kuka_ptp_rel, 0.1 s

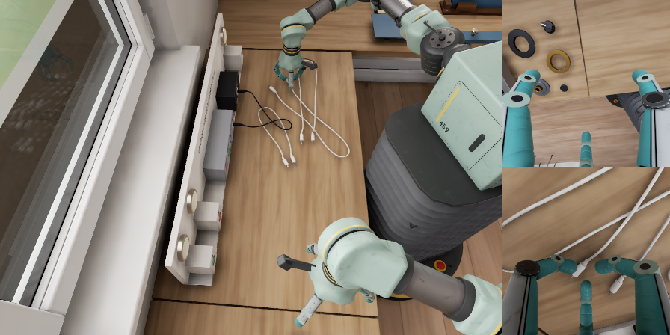R joints 65 90 -82 103 -119 87 156, 335 -550 729, 0 0 -100, 98 22 0, 30, tips 0 -23 133, 20 11 132, -20 11 133. L joints 115 35 -102 76 -112 120 -90, 561 242 991, 0 0 -100, 0 -100 0, 142, tips 0 82 147, 71 -41 147, -71 -41 147. Torso joints 231. Base. Camera 716 337 1690, -11 -50 -86, -96 29 -4

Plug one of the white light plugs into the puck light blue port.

R: PTP_REL {A1 -0.16, A2 -0.15, A3 -0.13, A4 -0.24, A5 0.08, A6 -0.36, A7 0.06}
R: GRIP(29.9)
